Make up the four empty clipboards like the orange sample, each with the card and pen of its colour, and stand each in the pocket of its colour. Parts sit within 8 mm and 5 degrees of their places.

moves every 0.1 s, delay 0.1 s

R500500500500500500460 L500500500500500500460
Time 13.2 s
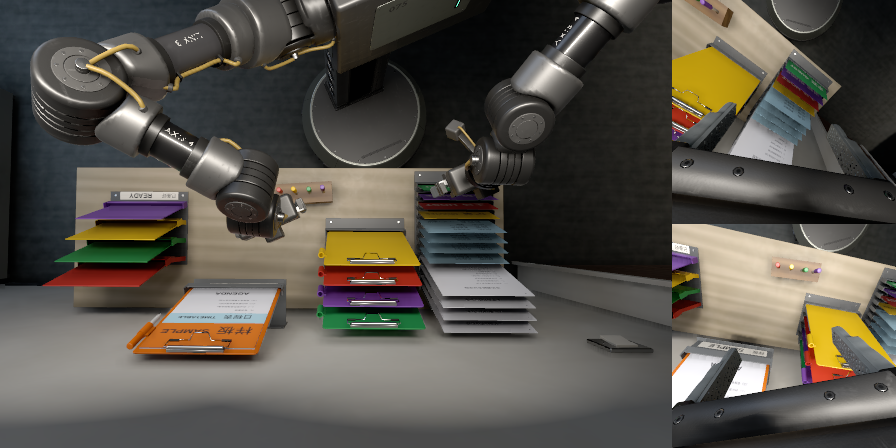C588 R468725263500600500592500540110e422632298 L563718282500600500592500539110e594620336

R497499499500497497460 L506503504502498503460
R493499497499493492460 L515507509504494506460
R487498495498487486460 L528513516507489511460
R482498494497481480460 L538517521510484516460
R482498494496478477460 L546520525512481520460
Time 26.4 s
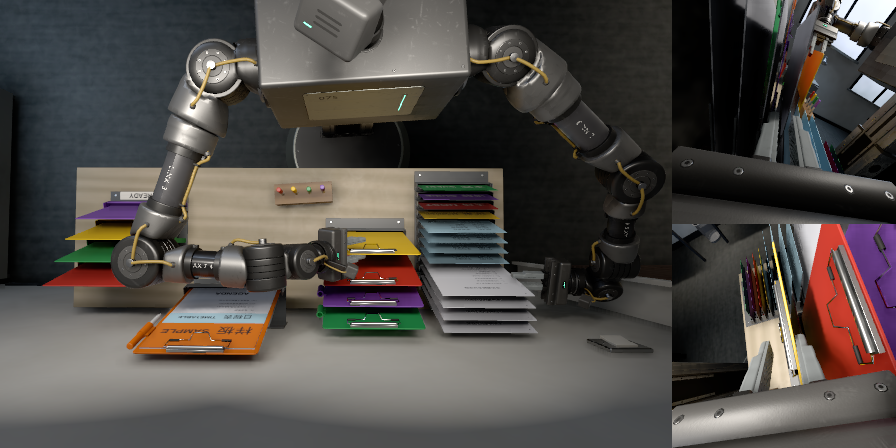C588 R515756247564576511499516401027e409708243 L610775226400507503501474597010e652726286

hold
hold
hold
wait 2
R500488501499500500500e500489499 L500488500497500500500
R500475502497500500500e500478498 L500474501495500500500
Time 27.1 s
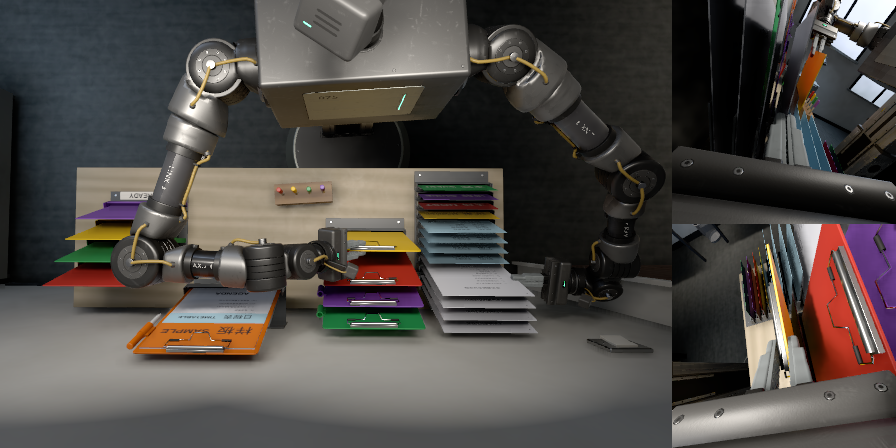C588 R515756248564576511499516401012e409707243 L610775227400507503501474597000e652725286

R500463505e500470498 L500463500495500500500
R499461508 L500460499495500500500
R496461507501503498500 L500457497495500500500
R491467504505507497500 L500457497495500500500
R483473498511514496500 L499458498495500500500
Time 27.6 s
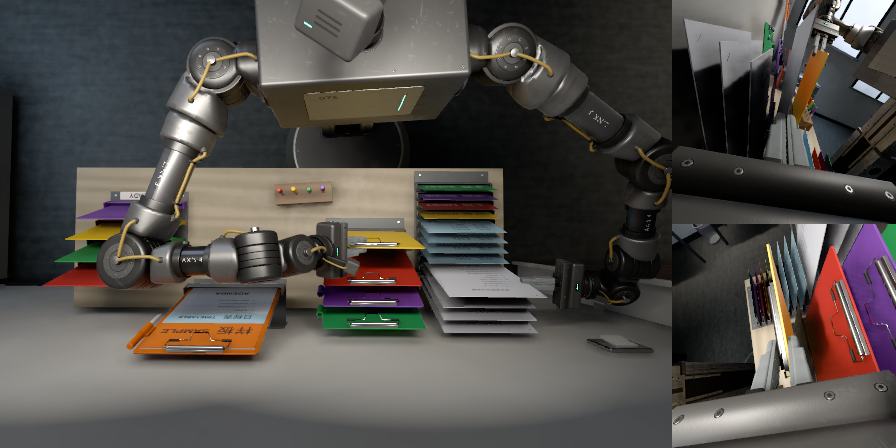C588 R514738250565576508496514401012e407694243 L610757226400507502501482598000e659713292

R476477493515519495500 L499457498494500501500
R473480490518522494500 L500456498495500501500
R473483490520522493500 L500455497
R475485492521521490500 L500457497502500500500
R476489492522518488500 L500461498507500500500
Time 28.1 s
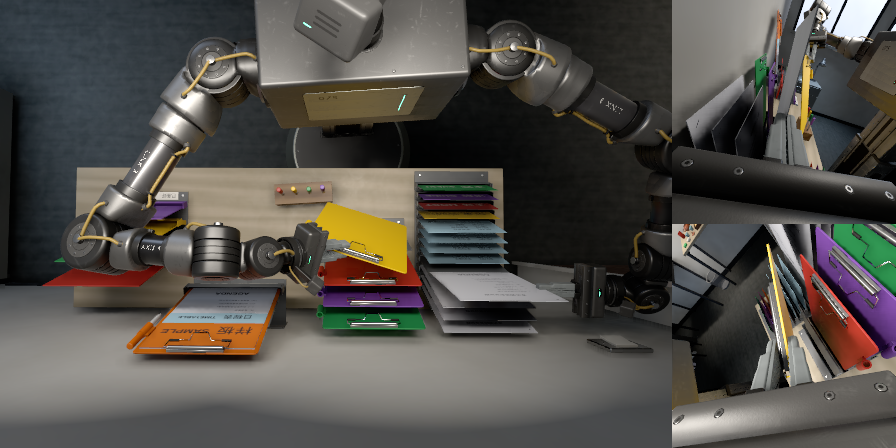C588 R502728246575566506468544416012e389697254 L610735224400507502501489599000e662704296

R477492494523515485500e462524533 L500469504515499501500
R478494495524513483500e464526537 L499474509522499501500
R480496496523512481500e468527537 L499475514530498501500
R482497497522510481500 L498472517535498501500
R482498498522509480500 L494472518539499500500e504499510
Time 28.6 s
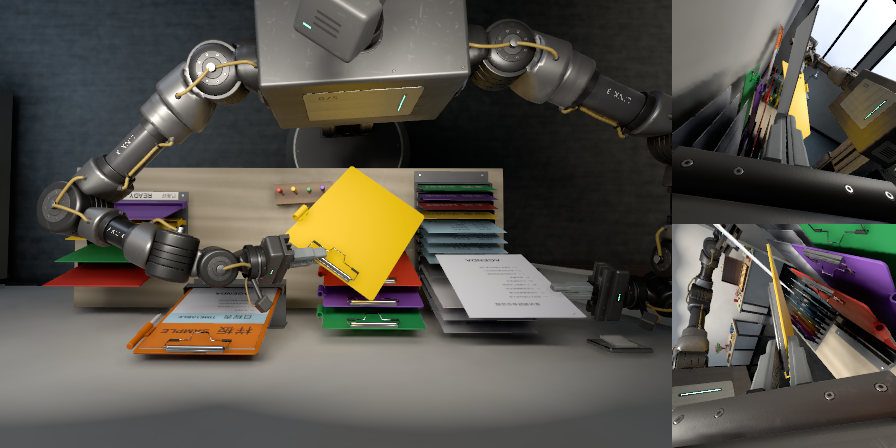C588 R491725244592539507469581451012e372710272 L609720228400506502499454589000e665700302

R483498498522509479500 L488472517540500499500
R483499497522508478500 L477472514541502497500
R483499498522507479500 L466473511541503496500
R482499500523506479500 L455473508542506495500
R483499503524504479500 L447474507541508494500
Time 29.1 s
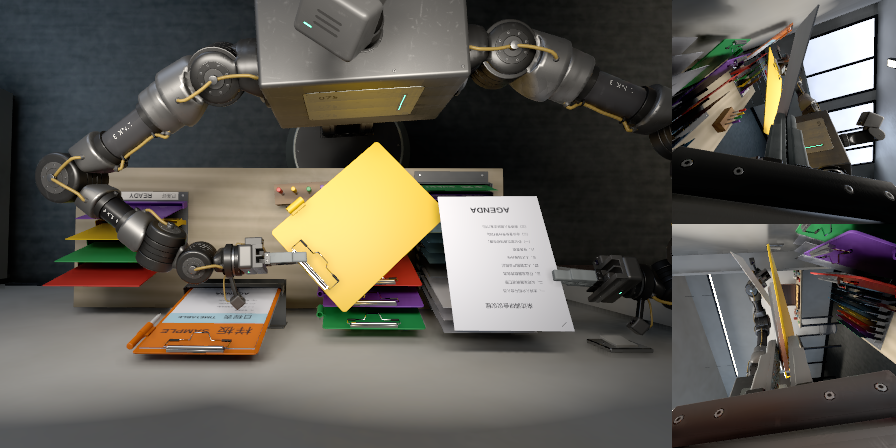C588 R483724243600501502499599490012e364721288 L599706235401508509496407537000e664703300

R484499507524501479500 L443475505540509493500
R485500511524498480500 L440475504540509492500
R486501516524495480500 L439476503541509492500
R489501522523490481500 L440475504540510493500
R492503528521485483500 L441478505538509494500
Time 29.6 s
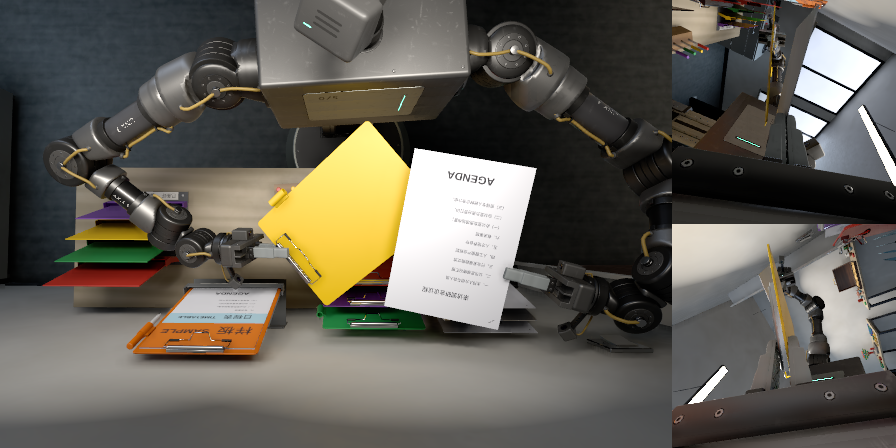C588 R475724250593464498535587536012e363731298 L566692238406507532481408464000e650710278

R494504532519482484500 L440479508537509494500
R495506533518480485500e508521505 L440485513533507494500
R497505533516480486500 L440490518529506494500
R498504526512484489500 L441498524522504495500
R499503519509489492500 L443504530517503497500
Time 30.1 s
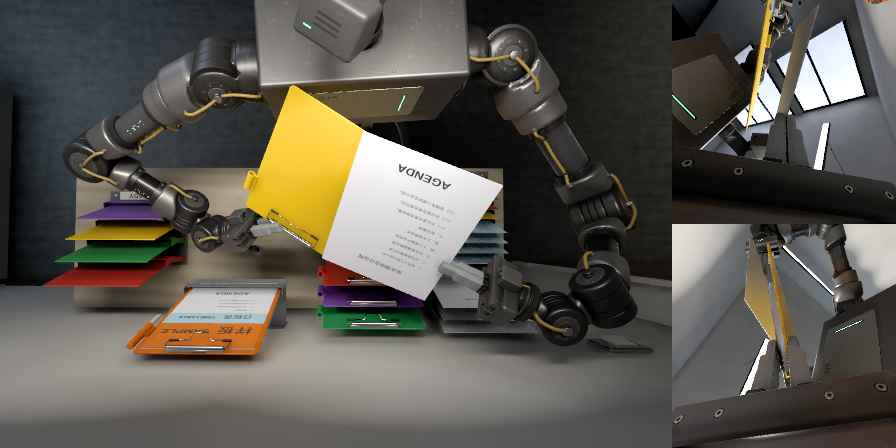C588 R472727265579440512536562570012e367742301 L536686245410496544466442426000e628726262

R500501510505494496500 L447510534511501498500
L449514536507501498500
L452516537504500498500
L455516535503500499500
R500500500 L465513528503500499500
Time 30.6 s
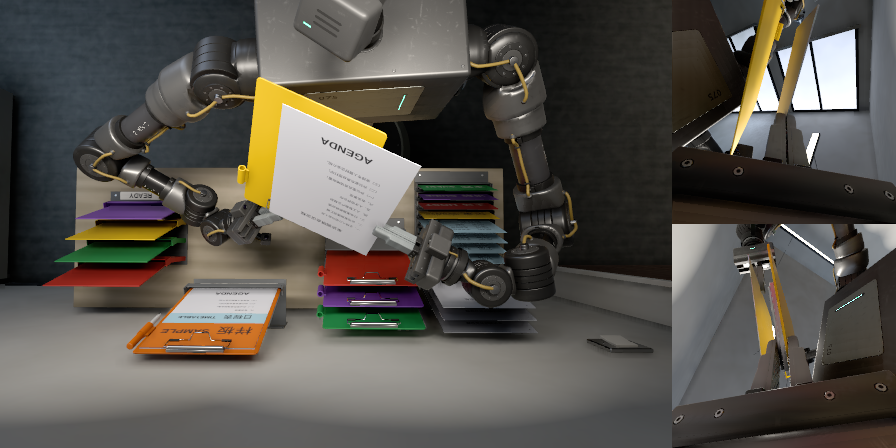C588 R472727267577437514534558574012e368744301 L513691261411494544464452420000e610741259

L475511520502500499500
L489510512
R501499500501500499500 L498511507
L502511505
L502510504
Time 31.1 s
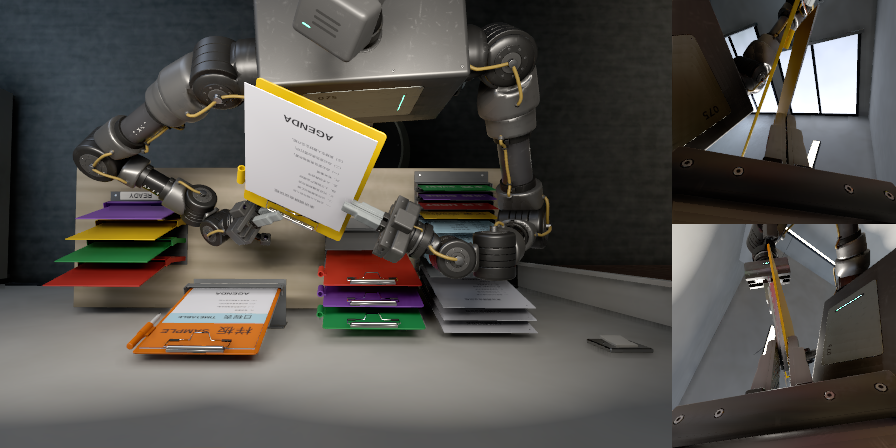C588 R472727267577437513534557574012e368744302 L504697269411494544463455419000e606746261

L501506503
hold
hold
hold
L501500500500500500510
L501500500500500500508
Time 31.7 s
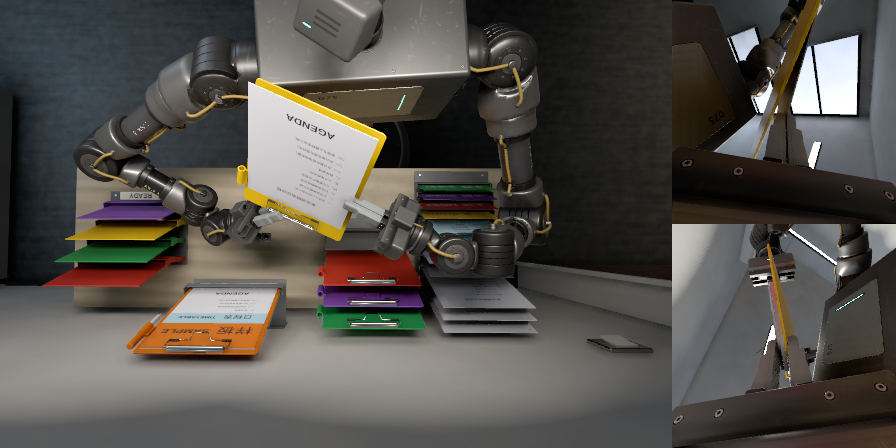C588 R472727267577437513534557574012e368744302 L504699270411494544463454419000e607747262

hold
hold
L501499500
L509495496
L518492492500500501500
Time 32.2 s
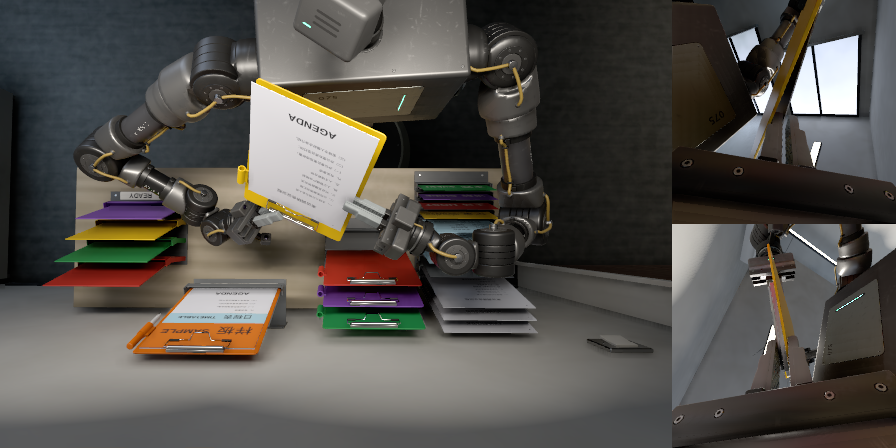C588 R472727267577437513534557574012e368744302 L505699270411494544463454419006e607747262

L525491489497500504500
L529491488493500509500
L536491484488499516500
L544492482484498521500
L550499482481497522500
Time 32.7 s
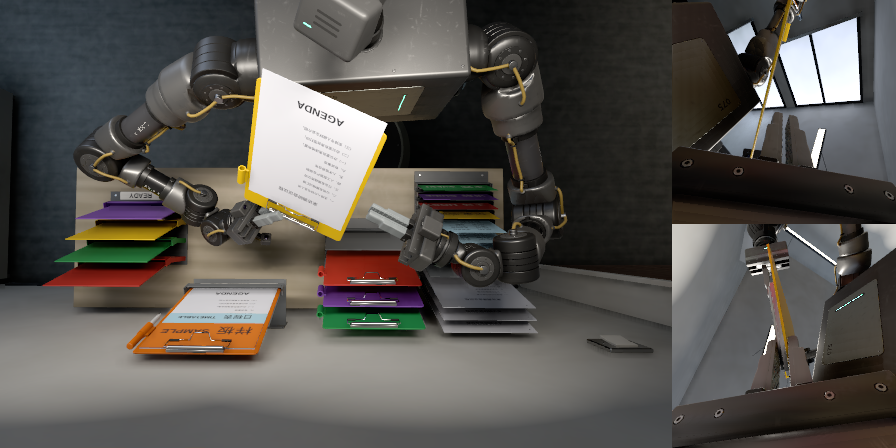C588 R472727267577437513534558574012e368744302 L519694263412485545472440425006e618748268

L553507484477497520508
L554519487474495516500
L553530491473494513500
L550539495473492509500
L548544498473491506500
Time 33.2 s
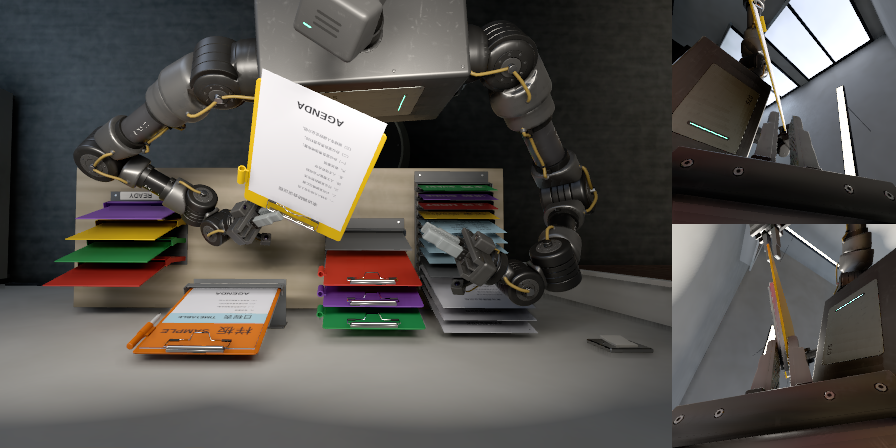C588 R472727267577437513534558574012e368744302 L546702256414478546499410456014e638745282

L547547500473491503500
L545549501473491502500
L544549501473490502500
L543548500474490503500
L544548500474490503500
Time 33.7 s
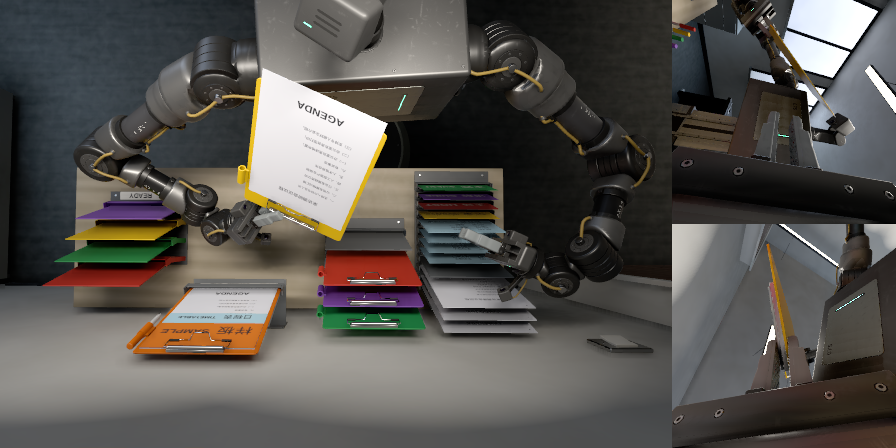C588 R472727267577437513534558574012e368744302 L569726256407492537509400502014e657729298

L544548500473491502500
L544549501473491502500
L544548500473490502500
L544549500473490502500
L543548501474491502500
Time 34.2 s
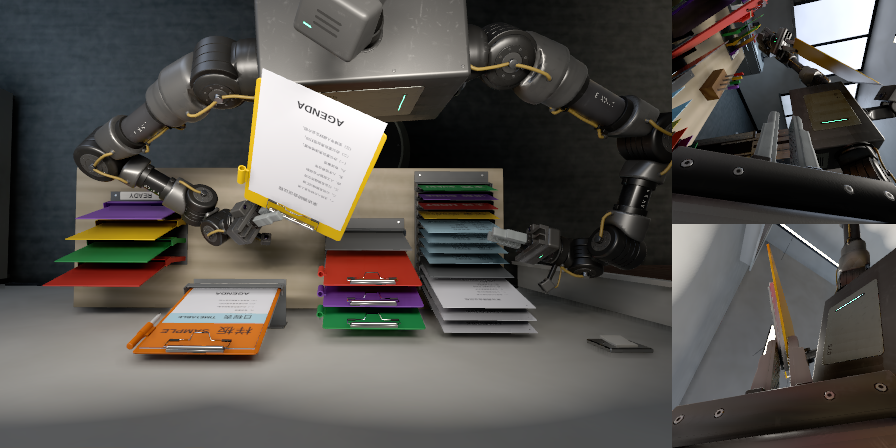C588 R472727267577437513534558574012e368744302 L594753255402501520509414551014e663719305

L542550501473491502500
L540551501473491502500
L537553502473492501500
L532555503473494501500
L523556506473497500500
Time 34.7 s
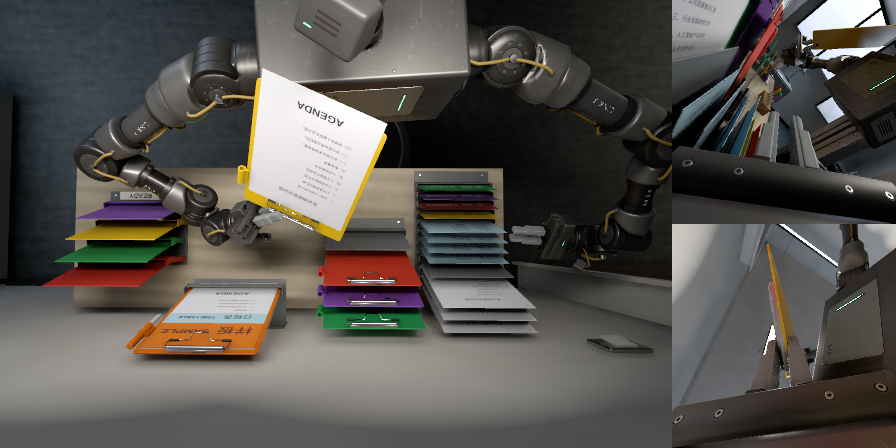C588 R472727267577437513534558574012e368744302 L612776256400503505502443582014e662721302

L513554507476499498500
L505544506481500498500
L501534506487501498500
L499517503493501499500
L499507501
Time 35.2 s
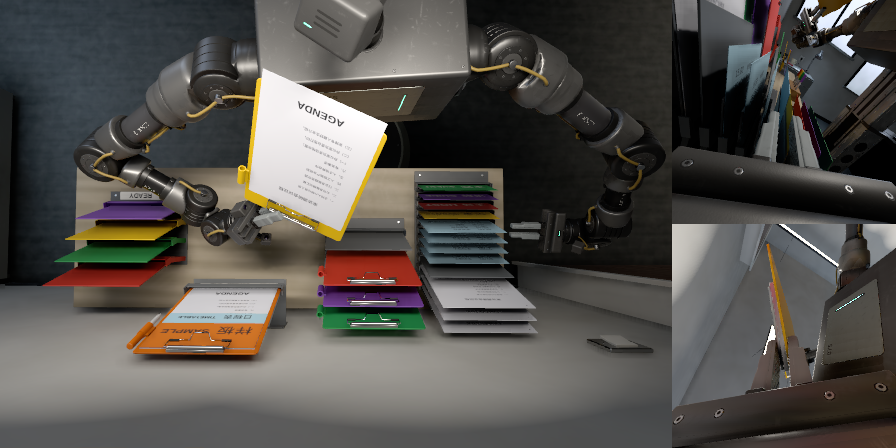C588 R472727267577437513534558574012e368744302 L618798259400506503501473596014e656733299

hold
hold
hold
L492500500
L484500500
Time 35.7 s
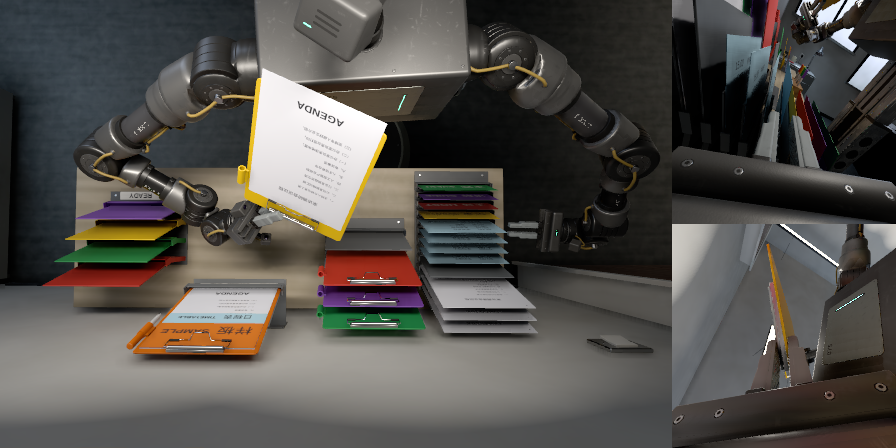C588 R472727267577437513534558574012e368744302 L617799259400507503501474596014e656733299

L481500501
L483500501499500499486
L489500500
L496500500500500500500
hold
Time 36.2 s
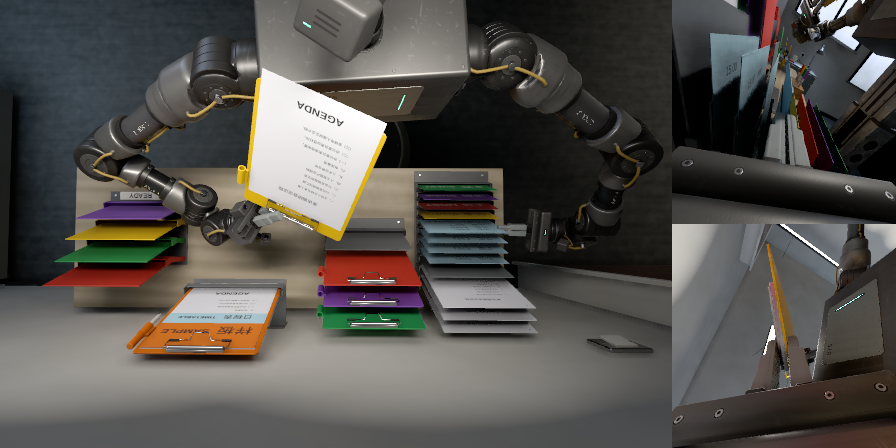C588 R472727267577437513534558574012e368744302 L610799259400507503501474597000e657733301

L500499499
L500488497
L500474495
L500461492499499500500
L500453491498499500500
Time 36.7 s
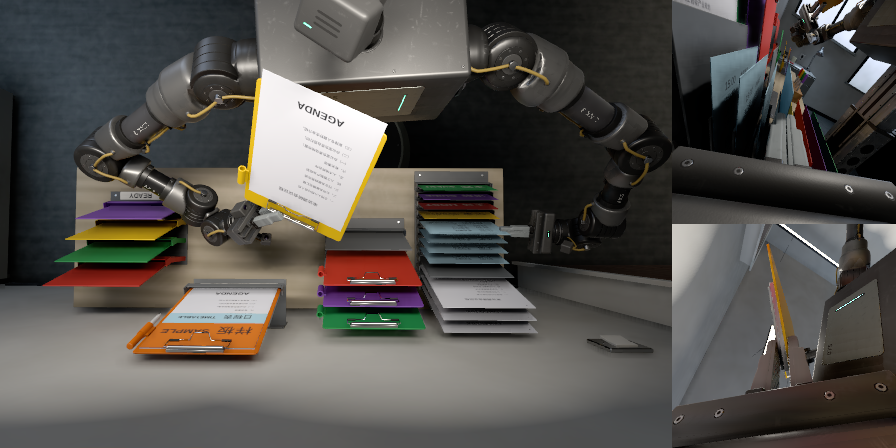C588 R472727267577437513534558574012e368744302 L610788256400507502500475597000e661727304

L499446490498500500500
L497444490
L491448490505501501500
L484457490512500502500
L475465490522500503500
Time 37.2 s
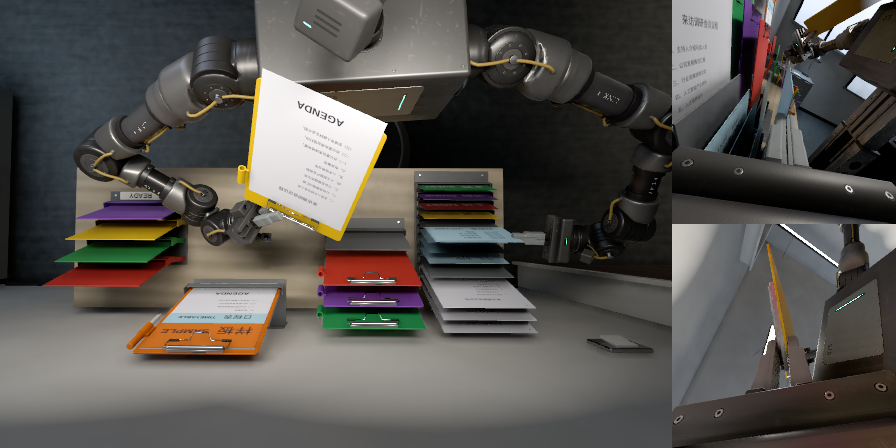C588 R472727267577437513534558574012e368744302 L605763251400506503501465594000e666716310

L467469489530501504500
L459469488537501505500
L454467487541501505500
L452464486543501505500
L451463486544501505500e488532493
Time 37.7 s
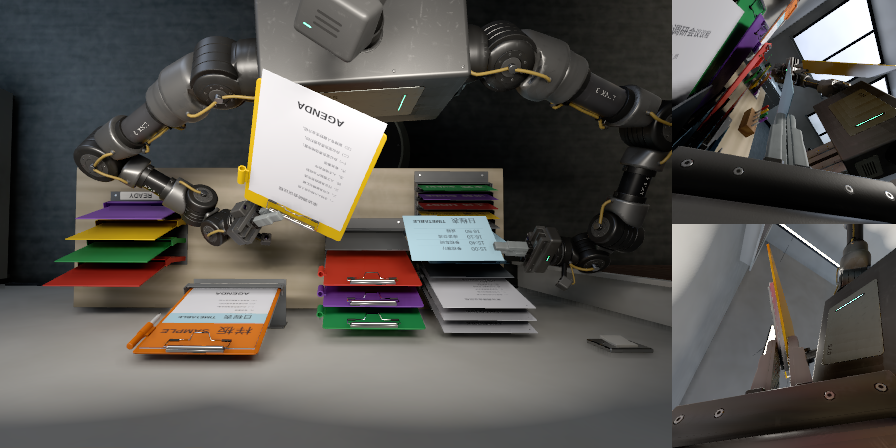C588 R472727267577437513534558574012e368744302 L586749246400497506506419558000e664725310

L451463485544501505500e484535491
L451464485544501505500
L451464485544501505500
L451464485545501505500
L451464486544501505500
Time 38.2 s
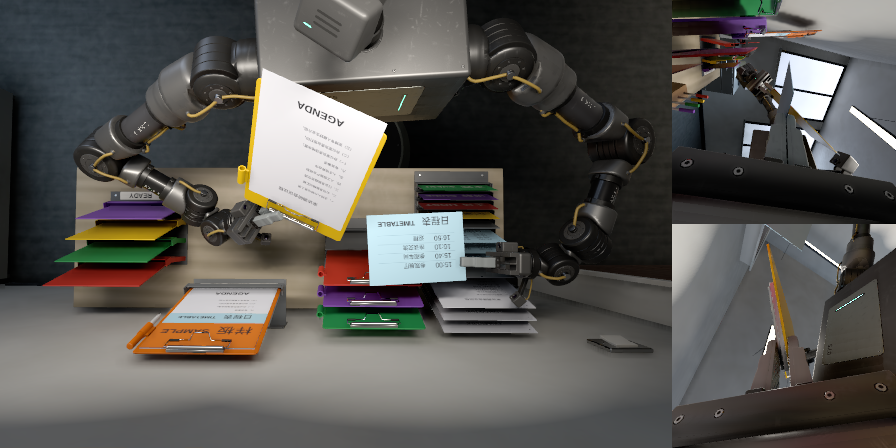C588 R472727267577437513534558574012e368744302 L561730239401486502514402485000e654741303

L450464487544501504500
L448466491543503502500
L444468497541507501500
L442474508536511498500
L440479519531516495500
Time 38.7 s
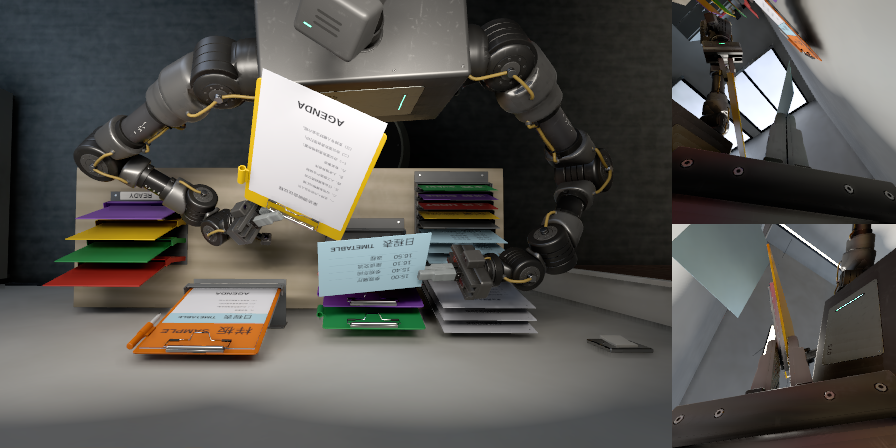C588 R472727267577437513534558574012e368744302 L535714236401484500510436424000e638749286

L441485529525520493500
L444490535520523492500
L448494538516524492500
L453495537513522493500
L462497530510518494500
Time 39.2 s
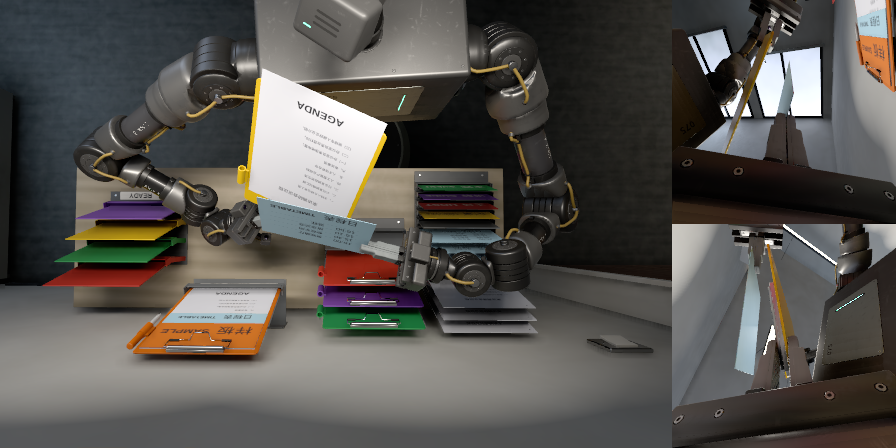C588 R472727267577437513534558574012e368744302 L507709253406492532472467410000e617746265

L473498522507513496500
L487503514504507498500
L498508508501503500500
L503510505
L503509504
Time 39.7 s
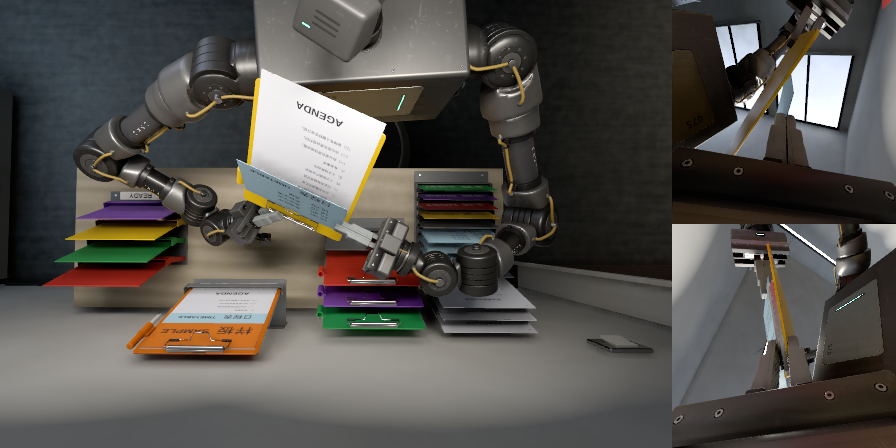C588 R472727267577437513534558574012e368744302 L500711260410493544459474413000e610746262

L502506503
hold
L500500500
hold
hold
L500499500500500500510
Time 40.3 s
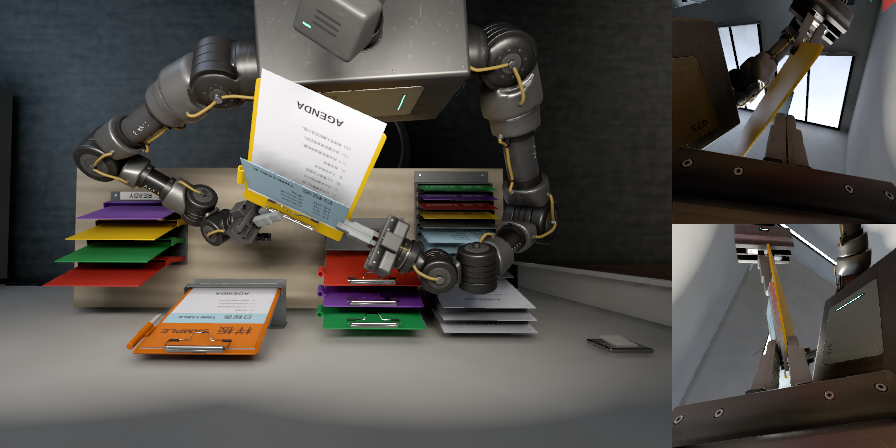C588 R472727267577437513534558574012e368744302 L501712261410493544459474413000e610747263

L500499500500500500508
hold
hold
L505498498
L514494494
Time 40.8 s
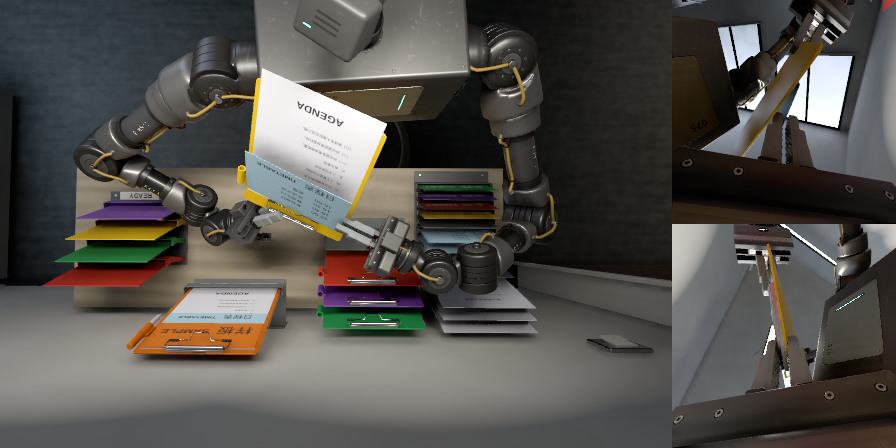C588 R472727267577437513534558574012e368744302 L501712260410493544459474413006e611747263

L522491491498499502500
L527491489495498506500
L533492486490497512500
L540491482486496519500
L548495482481495522500
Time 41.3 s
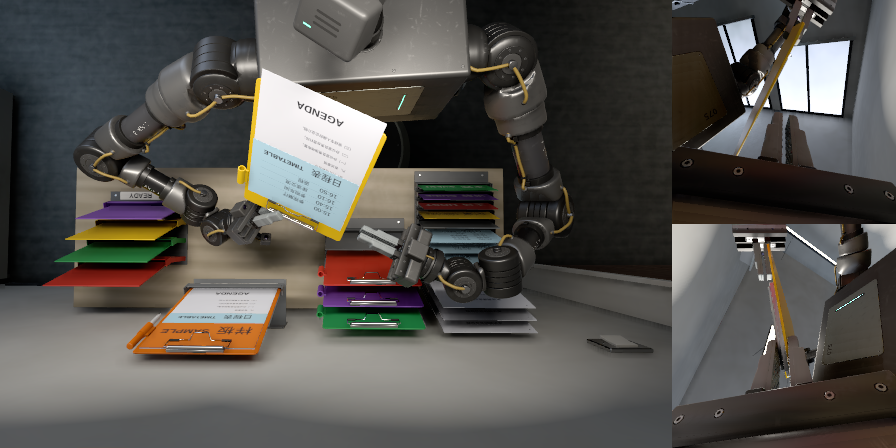C588 R472727267577437513534558574012e368744302 L516707254410485541468457415006e621746268

L553503485477495521500
L555513490474494518508
L555524496471492515500
L553534502470491511500
L551539506470491507500
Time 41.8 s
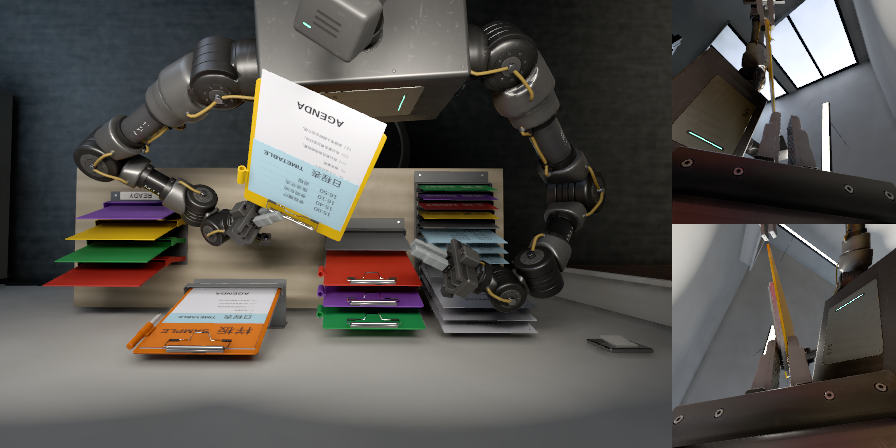C588 R472727267577437513534558574012e368744302 L543716249411477540495418443014e639743282

L548543509471491505500
L546545510471490504500
L546546511471490503500
L546545511471490503500
L546545510470490503500
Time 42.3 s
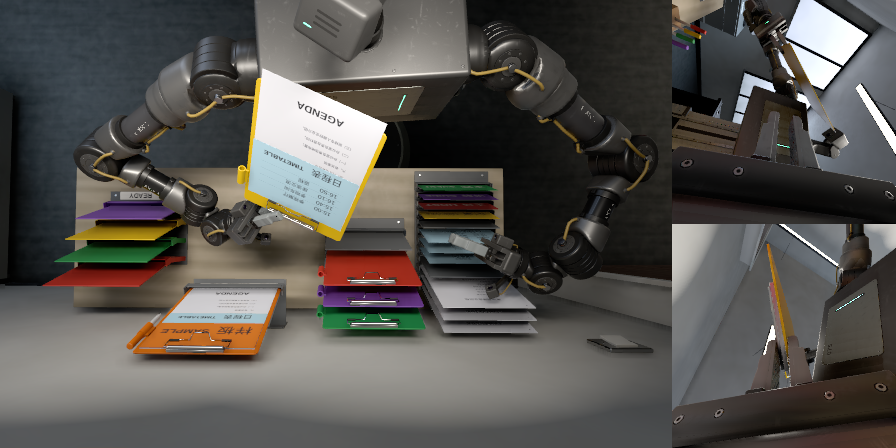C588 R472727267577437513534558574012e368744302 L569741254406490531509401495014e657731298

L545545510470490503500
L545545510470490503500
L546545510471490503500
L546546511471490503500
L545545510470490503500
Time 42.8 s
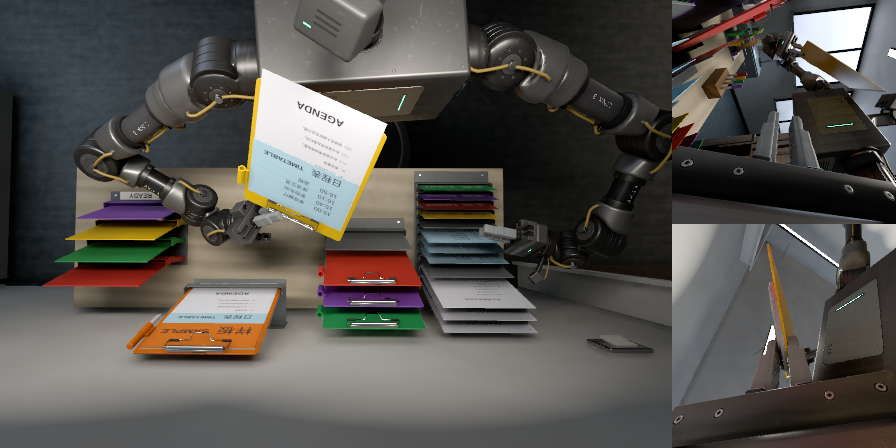C588 R472727267577437513534558574012e368744302 L590761258402496518511409541014e663722307

L545546510470490503500
L543546510471490502500
L541550511470491502500
L537552511470492502500
L529554510471494501500
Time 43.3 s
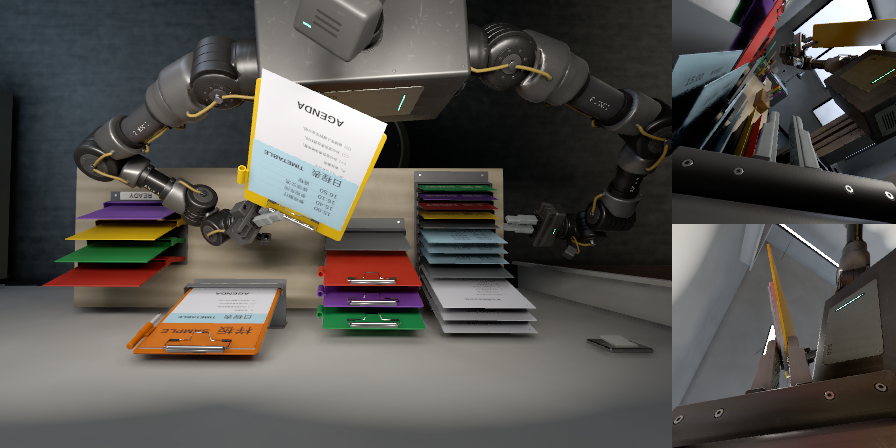C588 R472727267577437513534558574012e368744302 L612786264400497503505443582014e663727309

L518554510474496499500
L508548509478499498500
L502538506484500498500
L500525503490500498500
hold
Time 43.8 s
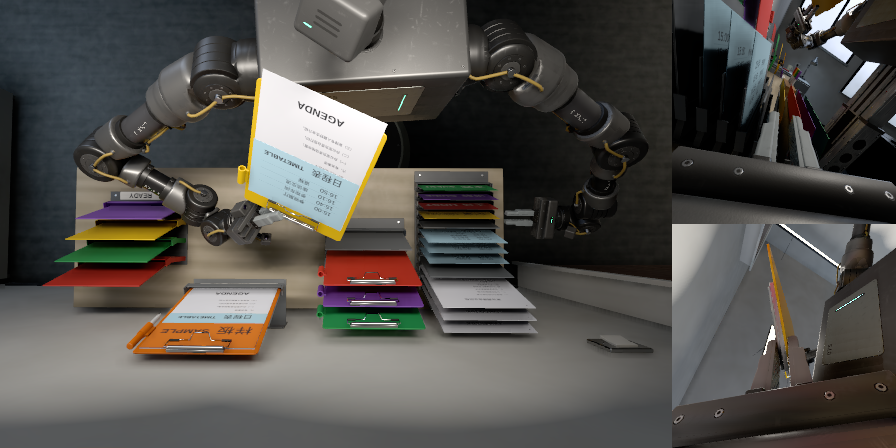C588 R472727267577437513534558574012e368744302 L618807267400499501501473596014e655743306

L499503501
hold
hold
L492499499
L485499499
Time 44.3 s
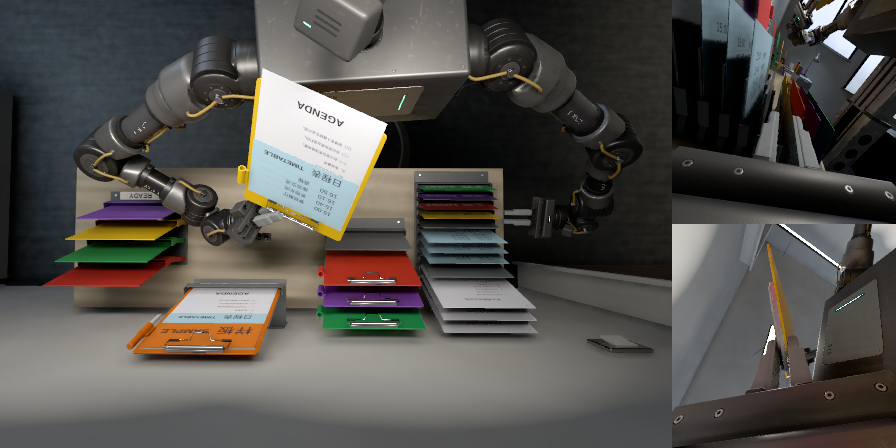C588 R472727267577437513534558574012e368744302 L617808268400500501501474597014e654743306

L481500500
L483500500499500500486
L489500500
hold
hold
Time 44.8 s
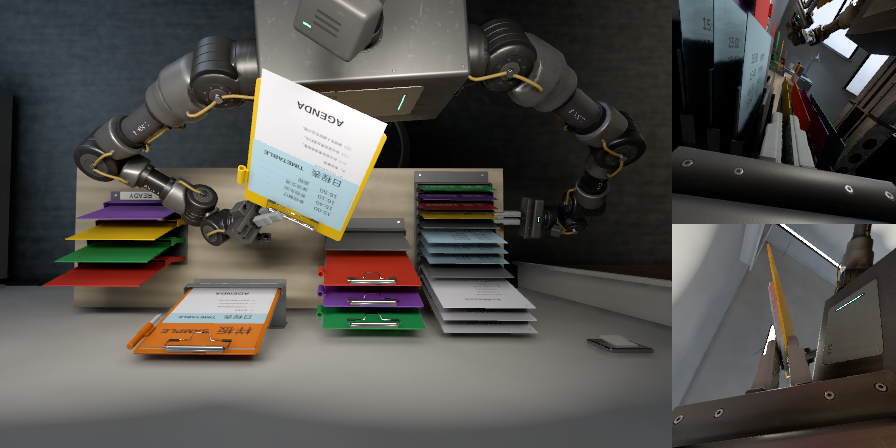C588 R472727267577437513534558574012e368744302 L610808268400500501501475597000e655742307

L501498499
L501487497
L500474494
L500460491499500500500
L500452491498500500500
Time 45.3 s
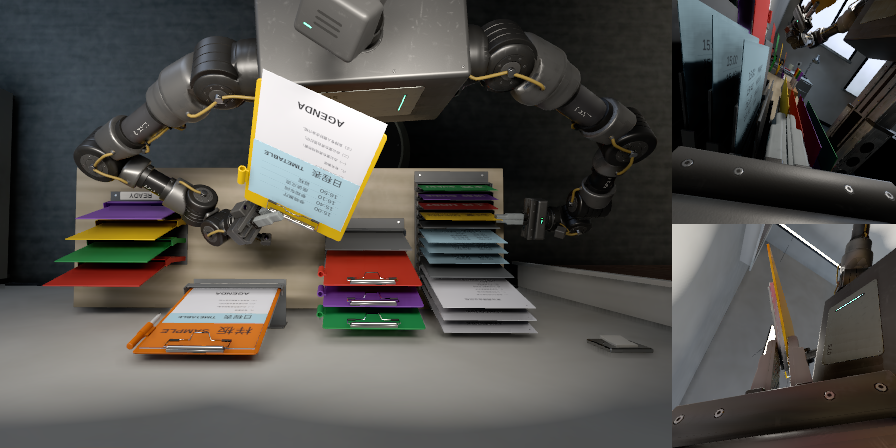C588 R472727267577437513534558574012e368744302 L610798265400500501501475597000e660735309

L499446490
L497444489
L491449488506500501500
L484457487513500502500
L473464486523500503500
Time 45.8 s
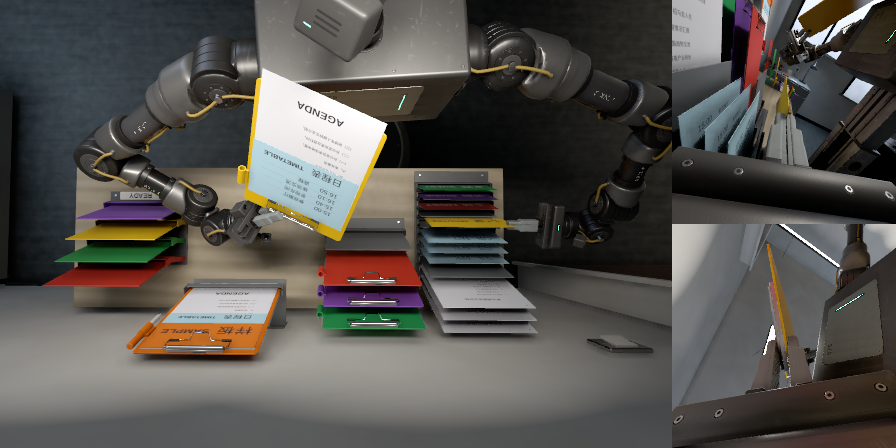C588 R472727267577437513534558574012e368744302 L605771259400499501501465594000e666720315

L466467484531500503500
L458466482538500503500
L454464480542500503500e496516501
L452462479544500504500e494518498
L451461479545500504500
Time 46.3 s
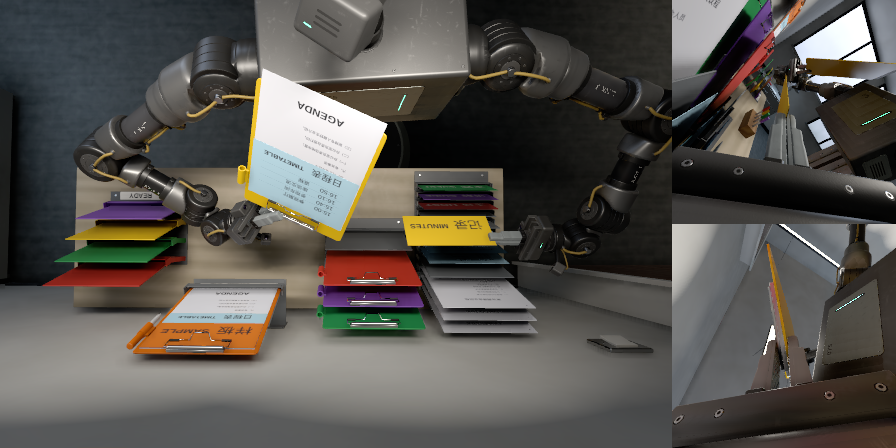C588 R472727267577437513534558574012e368744302 L583753250400494499505413549000e665725316

L452461479545499504500
L452462479545499504500
L451462478545500504500
L451462478544500504500
L450461478545500504500
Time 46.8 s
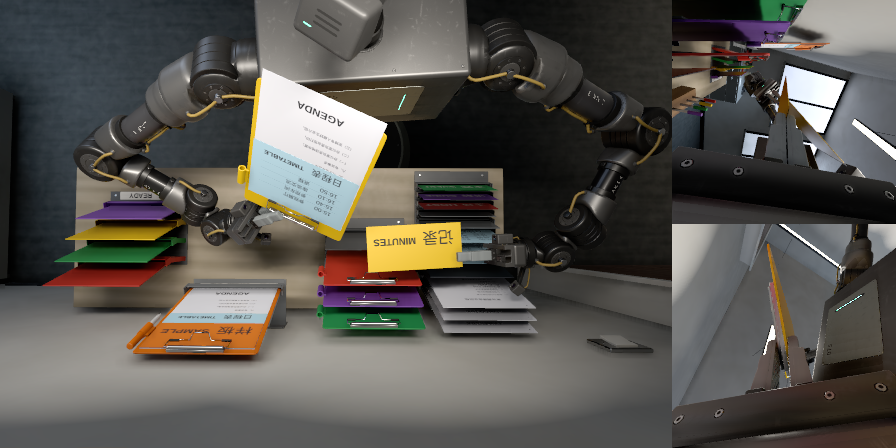C588 R472727267577437513534558574012e368744302 L558734239401492493510404474000e659734307

L451462480545500503500
L448463484544502502500
L445466491542505500500e472502452
L442471503539510498500e468497449
L440477514534514496500e464495449
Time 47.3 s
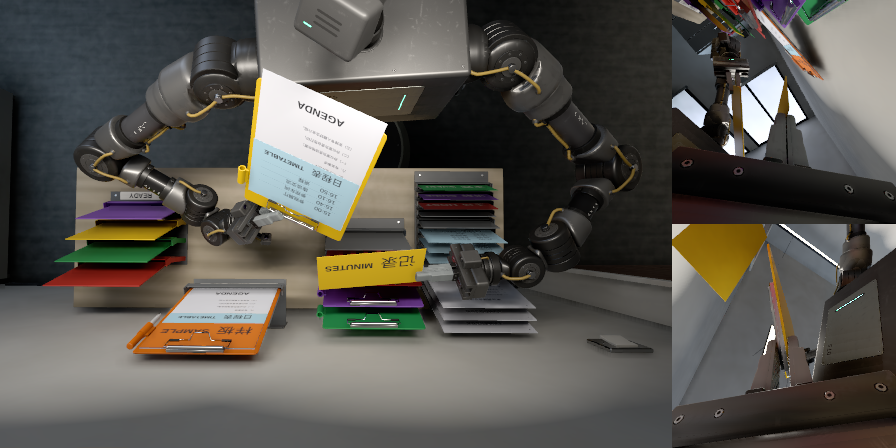C588 R472727267577437513534558574012e368744302 L531717236400496498504446416000e646737285

L441484526528518495500e460495451
L443489534523521494500
L447493538519523494500
L451494538516523495500
L462497530512518496500
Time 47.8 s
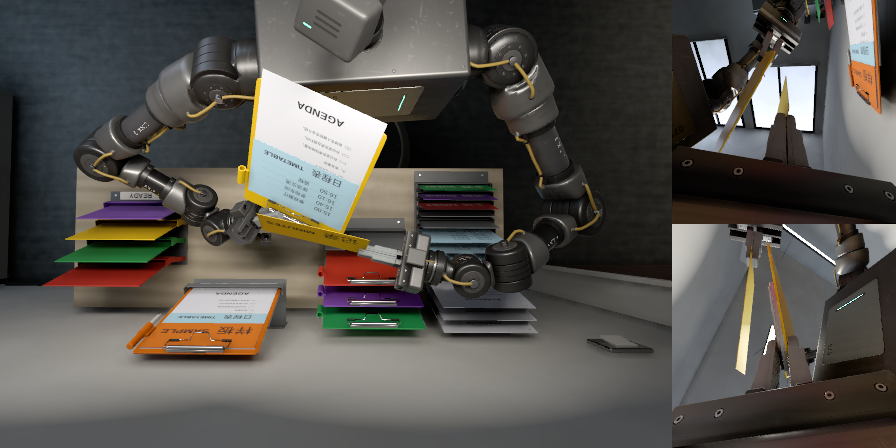C588 R472727267577437513534558574012e368744302 L506713251405501531470477407000e623735263

L473498522509512497500
L487503513505506499500
L498508508
L503510505500501500500
L503509504
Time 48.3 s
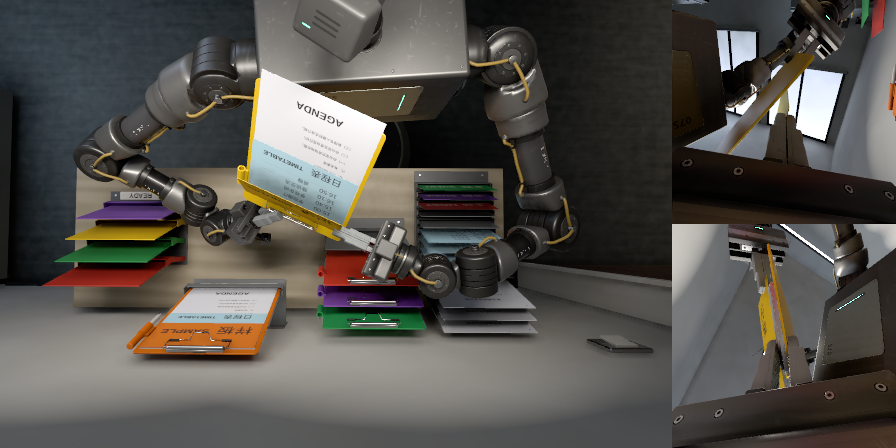C588 R472727267577437513534558574012e368744302 L500715258409500542458486410000e616737260

L501506503
hold
hold
L501499500
hold
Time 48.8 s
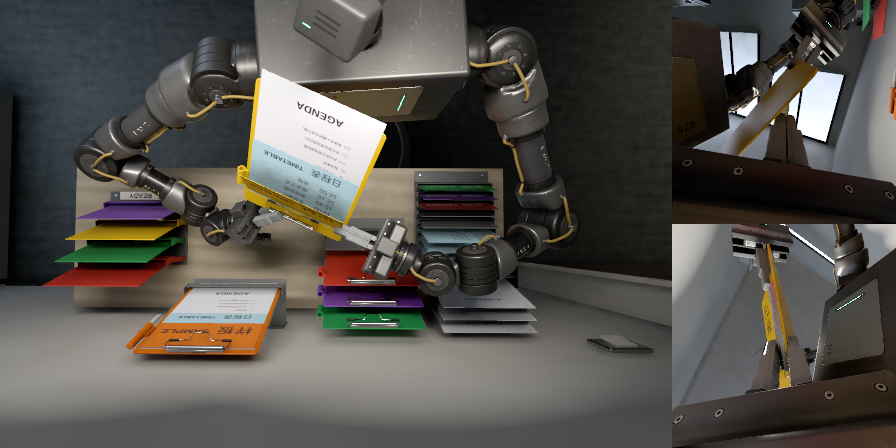C588 R472727267577437513534558574012e368744302 L500716259409500542458486410000e616738260

hold
L500500500500500500510
L500500500500500500508
hold
hold
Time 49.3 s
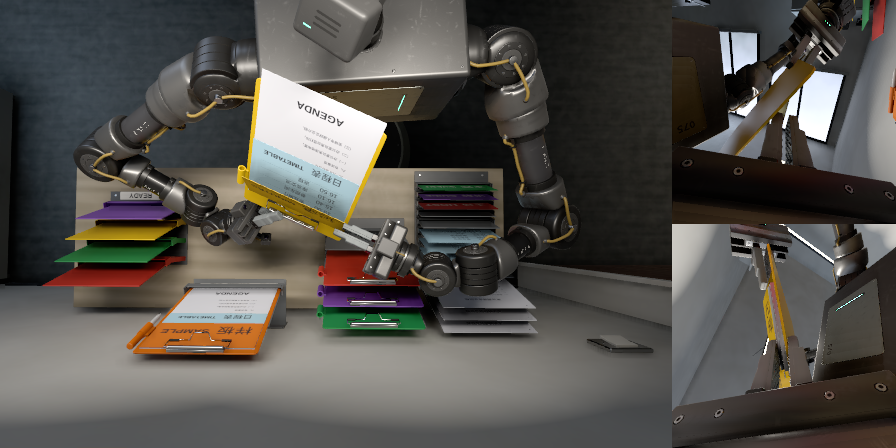C588 R472727267577437514534558574012e368744301 L500716258409500542458486410006e616738260

L502499500
L509496497
L516492492500500500506
L515487485
L509484481499500501500
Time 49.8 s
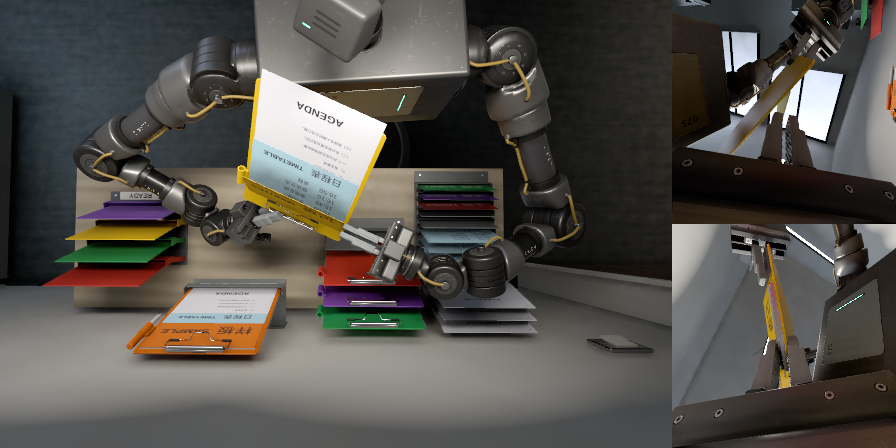C588 R472727267577437513534558574012e368744302 L505712254409500542458486410006e619735260

L500485481496501502500
L493488484493503504500
L489493492487506508500
L487498500481509512500
L485502506475512516500
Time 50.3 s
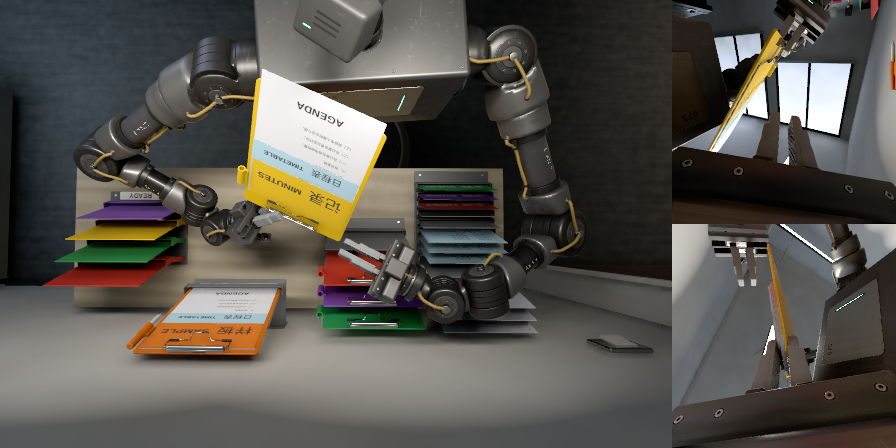C588 R472727267577437513534558574012e368744302 L501709250414498551454461420012e613729255

L483504508471514518500
L481504508469514520500
L480504509468514520500
L480505510468515520500
L481505509468515520500
